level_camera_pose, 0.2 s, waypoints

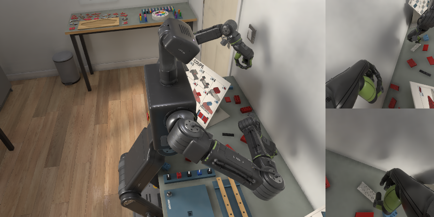R 427 985 707, -2 100 -6, 96 0 -27, 10, tips 17 29 106, 17 65 108, 6 43 75, -10 40 66, -21 39 60. L 378 737 1087, 0 100 -1, -84 1 54, 0, tips 17 -42 106, 19 -51 108, 7 -45 63, -10 -42 57, -21 -42 52. Base. Camera 1061, -3 68 74, 100 5 0
R607746427498600494596500473010t500500500i500500500m500500500r500500500l500500500 L595684522500600499416501554000t500500500i500500500m500500500r500500500l500500500 B500500500

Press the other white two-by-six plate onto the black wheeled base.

R607750427500600499593500464010l500499500 L594684522500600500416500554000t504480485i504519485
